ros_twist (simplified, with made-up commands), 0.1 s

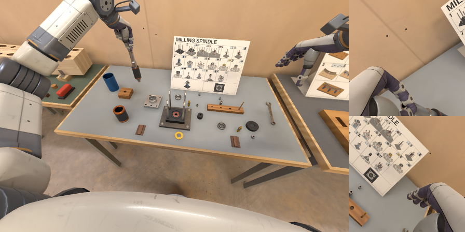R 570 -346 293, 0 0 -100, 99 17 0, 96, tips 15 -12 123, 21 106 124, 4 106 125, -13 107 122, -28 104 102. L 693 293 286, 2 2 -100, -100 -7 -2, 0, tips 15 -42 122, 21 -43 120, 7 -68 129, -10 -43 56, -22 -42 50. Camera 125 10 549, 61 8 -79, 13 -99 0

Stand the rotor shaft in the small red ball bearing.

right_twist: {linear: {x: 0.000, y: 0.000, z: 0.000}, angular: {x: 0.00, y: 0.00, z: 0.00}}
right_gripper: {position: 0.096}
right_thumb: {thumb_x: 0.000, thumb_y: 0.000, thumb_z: 0.000}
right_index: {index_x: 0.000, index_y: 0.000, index_z: 0.000}
right_middle: {middle_x: 0.000, middle_y: 0.000, middle_z: 0.000}
right_ring: {ring_x: 0.000, ring_y: 0.000, ring_z: 0.000}
right_little: {little_x: 0.000, little_y: 0.000, little_z: 0.000}
left_twist: {linear: {x: -0.111, y: -0.172, z: 0.107}, angular: {x: 0.13, y: -0.04, z: 0.56}}
left_gripper: {position: 0.000}
left_thumb: {thumb_x: 0.000, thumb_y: 0.000, thumb_z: 0.000}
left_index: {index_x: 0.000, index_y: 0.000, index_z: 0.000}
left_middle: {middle_x: 0.000, middle_y: 0.000, middle_z: 0.000}
left_ring: {ring_x: 0.000, ring_y: 0.000, ring_z: 0.000}
left_little: {little_x: 0.000, little_y: 0.000, little_z: 0.000}
